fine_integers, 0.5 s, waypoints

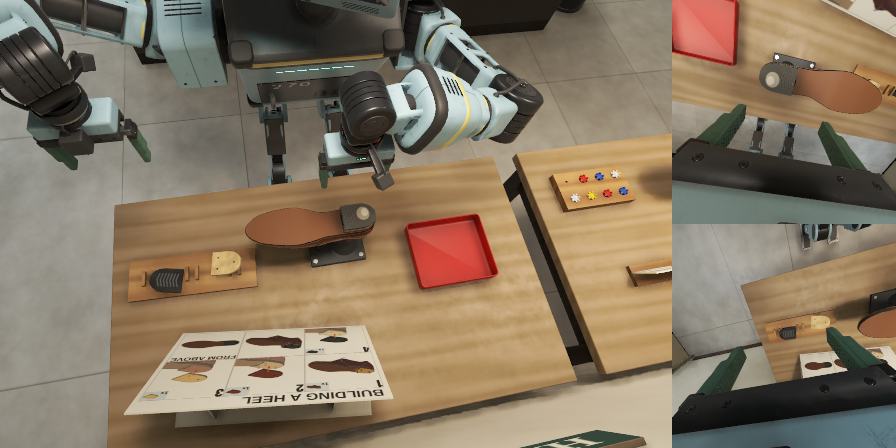R 373 -392 1151, 0 0 -100, 0 100 0, 110. L 438 28 1097, 0 0 -100, 0 -100 0, 99. Base. Camera 787 -106 1751, -37 12 -92, 17 98 6
37287,-39170,115063,8,31402,-7,11000,43795,2813,109695,-31401,-30,9,9901,0,0,0

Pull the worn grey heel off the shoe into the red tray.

37287,-39142,115086,7,31397,-10,11000,46842,4790,103453,-31408,-156,-5,9001,-15,-1,2
